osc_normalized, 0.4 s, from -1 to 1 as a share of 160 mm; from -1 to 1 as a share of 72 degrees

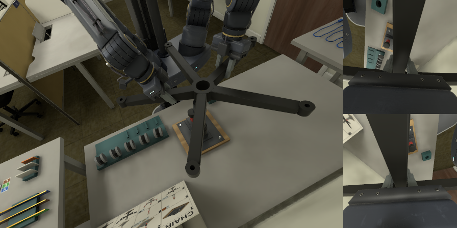R 408 -227 1020, 21 38 -90, -88 48 0, 32. L 448 -22 1020, 3 -25 -97, 99 12 0, 32. Base. Camera 750 -382 1426, -56 22 -80, 57 80 -18

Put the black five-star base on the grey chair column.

[0.005, 0.007, -0.001, 0.000, 0.000, 0.000, 1.00, 0.005, 0.007, -0.002, -0.001, 0.001, 0.000, 1.00, -0.038, -0.113, 0.000]
